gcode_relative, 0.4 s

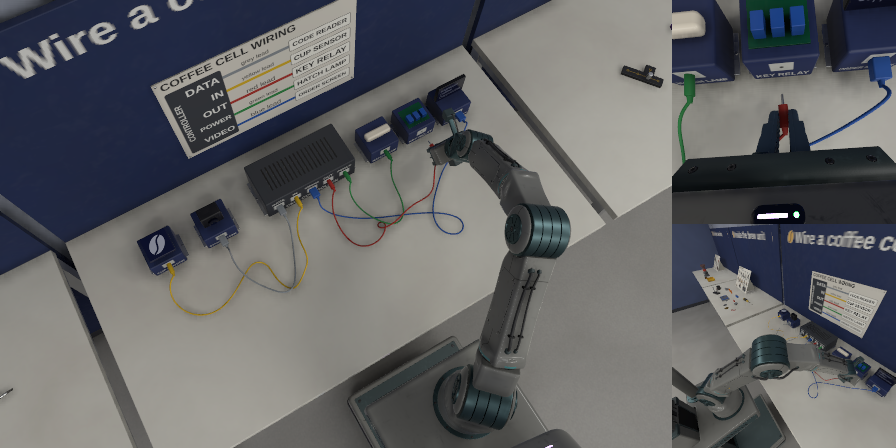R 654 -291 51, 51 0 -86, 1 -100 0, 10. Base. Camera 122 312 1441, 32 -17 -93, -49 -87 -1

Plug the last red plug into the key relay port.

G91 G1 X1.3 Y-0.3 Z-0.8 A0.5 B-0.1 C-0.1 S0.0
